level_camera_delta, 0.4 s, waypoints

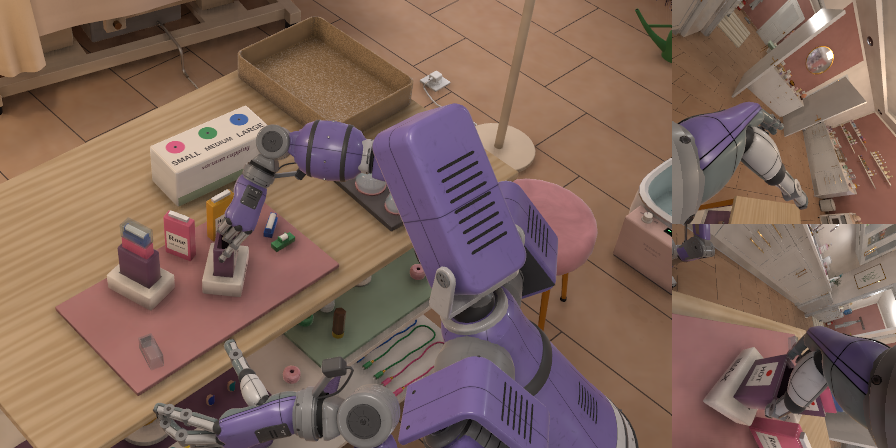R -120 1576 1541, -47 88 4, -9 0 -100, 51, tips 15 3 124, 15 93 127, 6 45 62, -10 43 56. L -104 1110 838, -70 7 71, 67 -26 69, 96, tips 15 12 123, 21 -106 124, 4 -106 125, -13 -107 122. Base. Camera 1697, 4 70 71, 100 -6 0

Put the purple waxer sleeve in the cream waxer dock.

R499479501500501500503t500499500i500505499m500500506r500499505 L500500500 B500500500
